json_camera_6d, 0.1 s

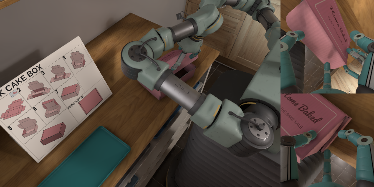R 213 -222 1066, -38 80 46, 64 -14 76, 55, tips 0 -35 146, 31 18 147, -31 18 146. L 160 -158 935, -25 35 90, -59 -79 14, 108, tips 0 62 147, 54 -31 147, -54 -31 146. Base. Camera 1686, 1 -62 -78
{"right": {"position": [0.213, -0.222, 1.066], "rotation": [-0.672, -0.584, 0.455, 0.635, -0.139, 0.760], "gripper": 0.055, "thumb": [0.000, -0.035, 0.146], "index": [0.031, 0.018, 0.147], "middle": [-0.031, 0.018, 0.146]}, "left": {"position": [0.160, -0.158, 0.935], "rotation": [-0.766, 0.498, -0.406, -0.592, -0.794, 0.142], "gripper": 0.108, "thumb": [0.000, 0.062, 0.147], "index": [0.054, -0.031, 0.147], "middle": [-0.054, -0.031, 0.146]}, "base": [0.000, 0.000, 0.000]}

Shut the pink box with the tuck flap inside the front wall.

{"right": {"position": [0.214, -0.221, 1.066], "rotation": [-0.674, -0.583, 0.454, 0.635, -0.143, 0.759], "gripper": 0.054, "thumb": [0.000, -0.033, 0.146], "index": [0.031, 0.018, 0.147], "middle": [-0.032, 0.018, 0.146]}, "left": {"position": [0.157, -0.152, 0.944], "rotation": [-0.766, 0.498, -0.406, -0.591, -0.794, 0.142], "gripper": 0.109, "thumb": [0.000, 0.062, 0.146], "index": [0.054, -0.031, 0.146], "middle": [-0.054, -0.031, 0.146]}, "base": [0.000, 0.000, 0.000]}
